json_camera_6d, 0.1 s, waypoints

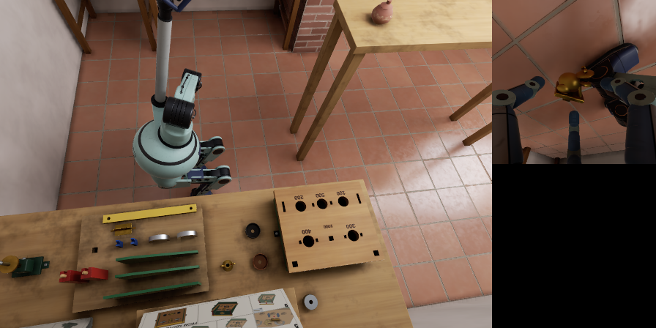R -446 -51 1893, -14 62 77, 65 64 -40, 81, tips 0 -58 146, 47 27 147, -29 17 147. Base. Camera 1870, 7 -43 -90
{"arm": {"position": [-0.446, -0.051, 1.893], "rotation": [0.743, -0.446, 0.499, 0.654, 0.643, -0.398], "gripper": 0.081, "thumb": [0.000, -0.058, 0.146], "index": [0.047, 0.027, 0.147], "middle": [-0.029, 0.017, 0.147]}, "base": [0.000, 0.000, 0.000]}

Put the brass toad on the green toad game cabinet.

{"arm": {"position": [-0.447, -0.039, 1.899], "rotation": [0.725, -0.470, 0.503, 0.674, 0.635, -0.378], "gripper": 0.081, "thumb": [0.000, -0.057, 0.146], "index": [0.047, 0.027, 0.147], "middle": [-0.029, 0.017, 0.147]}, "base": [0.000, 0.000, 0.000]}
